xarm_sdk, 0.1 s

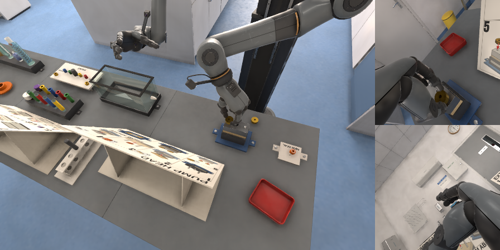R 473 -255 1077, 30 94 16, 84 -34 42, 96, tips 17 -13 122, 29 106 123, 6 107 125, -18 107 121. L 444 73 896, 0 0 -100, -13 -99 0, 9, tips 14 -28 123, 25 -63 125, 6 -44 63, -14 -43 57. Base. Camera 783 195 1420, -39 -37 -85, -58 81 -8
right.set_servo_cartesian([473.3, -254.7, 1076.7, 68.6, -63.2, -178.2])
right.set_gripper_position(850)
right.move_thumb(16.9, -12.6, 122.0)
right.move_index(29.1, 106.0, 123.5)
right.move_middle(5.6, 106.9, 124.6)
right.move_ring(-18.0, 106.8, 121.1)
left.set_servo_cartesian([444.0, 72.6, 896.5, 179.9, 0.2, -7.5])
left.set_gripper_position(80)
left.move_thumb(14.3, -28.1, 123.0)
left.move_index(25.0, -62.9, 124.5)
left.move_middle(5.6, -44.4, 63.2)
left.move_ring(-13.6, -43.2, 56.6)
base.move(0.0, 0.0, 0.0)

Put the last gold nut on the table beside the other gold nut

right.set_servo_cartesian([473.2, -253.8, 1076.9, 68.7, -63.2, -178.2])
left.set_servo_cartesian([443.8, 71.0, 901.3, 180.1, 0.6, -5.7])
left.set_gripper_position(0)
left.move_thumb(20.1, -50.2, 115.9)
left.move_index(23.2, -41.7, 115.8)
left.move_middle(5.6, -44.4, 63.6)
left.move_ring(-13.5, -42.8, 56.6)
base.move(-0.1, 0.2, 0.0)
